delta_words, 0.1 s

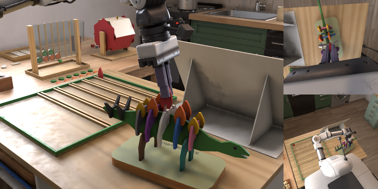R 59 271 697, 20 97 -12, -52 0 -86, 5. Base. Camera 487, 0 37 93, 100 0 0

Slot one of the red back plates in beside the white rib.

R right 1 down 3 close 5 B500500500
